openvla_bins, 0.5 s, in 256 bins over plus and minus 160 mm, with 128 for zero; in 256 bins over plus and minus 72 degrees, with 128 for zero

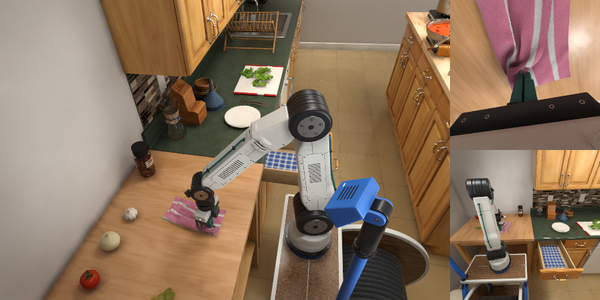R -59 289 1167, 9 73 67, 39 -65 65, 2. Camera 1924, -8 -75 -66

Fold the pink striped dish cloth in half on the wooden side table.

127 119 125 127 132 132 5
